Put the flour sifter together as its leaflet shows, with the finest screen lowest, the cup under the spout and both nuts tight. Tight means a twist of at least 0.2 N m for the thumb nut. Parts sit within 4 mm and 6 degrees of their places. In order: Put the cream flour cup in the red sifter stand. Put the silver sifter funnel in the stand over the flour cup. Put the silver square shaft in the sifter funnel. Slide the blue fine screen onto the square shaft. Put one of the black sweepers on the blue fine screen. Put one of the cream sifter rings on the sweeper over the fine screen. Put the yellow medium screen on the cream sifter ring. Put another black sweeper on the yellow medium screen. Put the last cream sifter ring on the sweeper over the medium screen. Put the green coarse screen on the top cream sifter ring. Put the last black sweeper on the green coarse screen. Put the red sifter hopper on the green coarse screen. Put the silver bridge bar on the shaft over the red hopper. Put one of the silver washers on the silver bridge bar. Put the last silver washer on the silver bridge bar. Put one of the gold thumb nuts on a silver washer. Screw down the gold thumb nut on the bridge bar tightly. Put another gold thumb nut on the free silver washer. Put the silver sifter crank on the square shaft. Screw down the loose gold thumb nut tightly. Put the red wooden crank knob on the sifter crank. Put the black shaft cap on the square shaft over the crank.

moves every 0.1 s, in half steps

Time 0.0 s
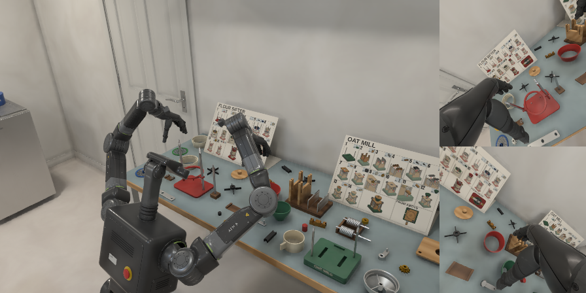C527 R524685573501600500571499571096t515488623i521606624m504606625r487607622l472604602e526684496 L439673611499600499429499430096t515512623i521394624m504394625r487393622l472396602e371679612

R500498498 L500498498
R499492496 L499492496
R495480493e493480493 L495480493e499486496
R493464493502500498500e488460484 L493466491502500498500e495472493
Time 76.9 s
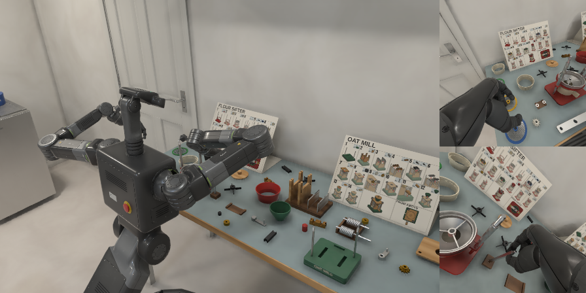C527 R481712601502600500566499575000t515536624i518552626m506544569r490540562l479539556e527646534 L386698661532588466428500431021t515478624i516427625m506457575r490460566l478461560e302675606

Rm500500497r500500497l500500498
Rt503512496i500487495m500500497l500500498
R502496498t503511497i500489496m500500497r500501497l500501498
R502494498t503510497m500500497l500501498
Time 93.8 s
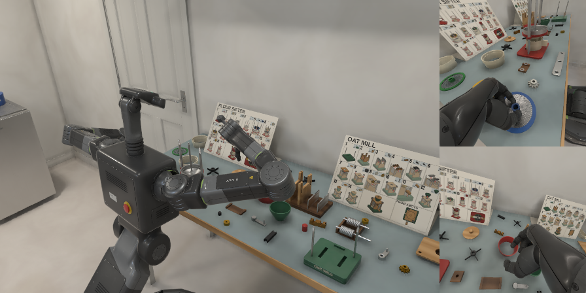C527 R515685577484594529587499550018t515524624i515570626m506543574r490540566l479539559e535652479 L383747665503589454400500492007t518470623i516439624m507456567r490460560l479460554e318673631

L500506498t498491498i501505499m500500497r500499497l500499498
L500502498
L501492496t498491498i501506499m500499497
L501478496
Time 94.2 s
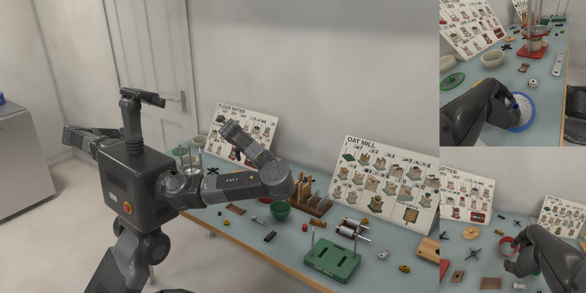C527 R515685577484594529587499550018t515524624i515570626m506543574r490540566l479539559e535653479 L383746665503588453400499492006t516468623i516438625m507456564r490459557l479459552e317673631

L502466498t500494499r499499499l500499499
L502460498t501498500i500504499
L502462498t502499500i500503499m500500502r499498500l500500501
L500468498r500499502
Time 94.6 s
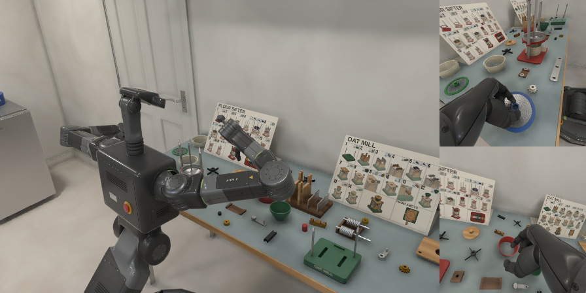C527 R515685577484594529587499550018t515524624i515570626m506543574r490540566l479539559e535652479 L383739665503589454400500492007t516469624i516438625m507456564r490458557l478459552e315673629

L500476498t501496499m500500503r500500502l501501502
L502482500
L502488500
hold
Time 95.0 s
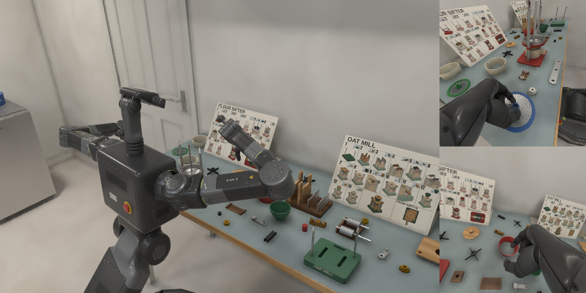C527 R515685577484594529587499550018t515524624i515570626m506543574r490540566l479539559e535652479 L383736665503588454400500492007t516468624i516437625m507456566r490458558l479459553e315673628

hold
hold
L505496497500504500500
L507492495500508500500
L511486494500512500500
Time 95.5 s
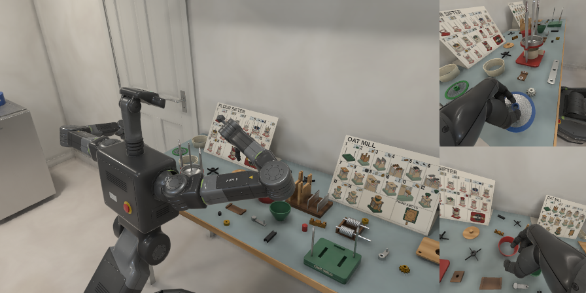C527 R515685577484594529587499550018t515524624i515570626m506543574r490540566l479539559e535652479 L383735664501588453400500496007t516468624i516437625m507456566r490458558l479459553e315673628

L513480492500514500500
L516476490500518500500t502497499m500500501r500500501l500500501
L518474489500522500500
L518474487500522500500
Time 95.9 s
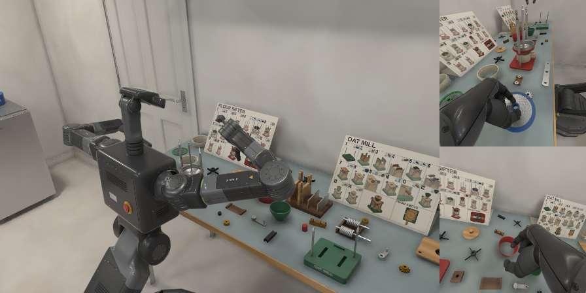C527 R515685577484594529587499550018t515524624i515570626m506543574r490540566l479539559e535652479 L386730662495589454400500510007t518468624i516437625m507456567r490458559l479459554e318672631

L518476489500522500500
L516480490500518500500
L511482492500514500500
L509486493500510500500
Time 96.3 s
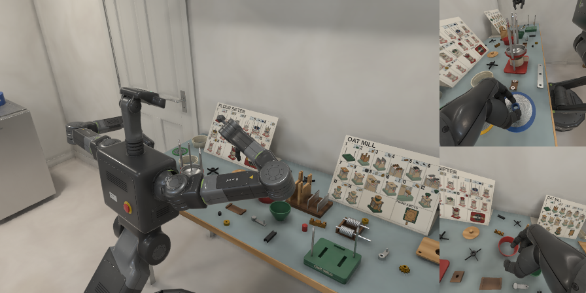C527 R515685577484594529587499550018t515524624i515570626m506543574r490540566l479539559e535652479 L388727661490589455402500522007t518468624i516437625m507456567r490458559l478459554e321672634

L507492495500506500500
hold
hold
hold
L505488497500502502500
